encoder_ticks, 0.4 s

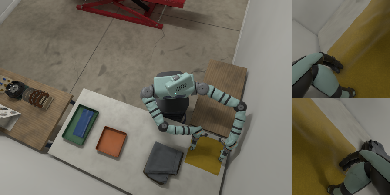R joints 98 1 -82 67 88 -115 151, 512 137 12, -1 0 -100, 91 -42 -1, 48, tips 13 12 104, 17 73 105, 4 72 104. L joints 86 78 -94 85 109 -32 6, 611 352 12, 0 1 -100, -91 42 1, 50, tips 13 -11 104, 17 -74 105, 3 -72 105. Torso joints 173. Base. Camera 631 -132 1580, -36 -7 -93, 5 99 -10
3163,2060,1112,2813,3054,739,3768,48,13,12,104,17,73,105,4,72,104,3021,2935,981,3017,3283,1689,2115,50,13,-11,104,17,-74,105,3,-72,105,173,0,0,2048

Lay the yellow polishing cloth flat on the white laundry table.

3160,2058,1112,2810,3053,743,3765,31,13,17,103,17,65,105,4,67,105,3019,2932,981,3013,3288,1686,2110,31,13,-17,104,17,-65,105,3,-67,105,172,0,0,2048
